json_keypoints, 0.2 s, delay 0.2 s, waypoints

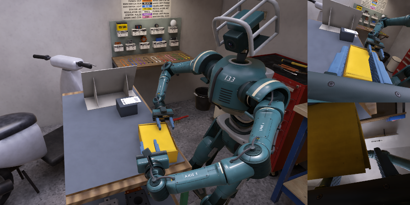R 358 -66 940, 17 97 -16, -99 16 -5, 58. L 525 143 1039, -18 -98 0, -98 18 8, 42. Base. Camera 733 771 1596, -30 -82 -49, -94 34 1
{"right": {"points": [337.4, -182.4, 958.8, 396.3, -72.1, 941.8, 319.0, -59.3, 937.6]}, "left": {"points": [546.0, 261.3, 1038.3, 494.1, 148.8, 1041.3, 555.0, 137.7, 1036.5]}, "base": [0.0, 0.0, 0.000]}

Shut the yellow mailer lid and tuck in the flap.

{"right": {"points": [336.2, -189.1, 980.3, 395.1, -78.7, 963.1, 317.9, -66.0, 958.9]}, "left": {"points": [546.0, 261.4, 1038.2, 494.2, 148.8, 1041.2, 555.0, 137.8, 1036.4]}, "base": [0.1, 0.3, 0.000]}
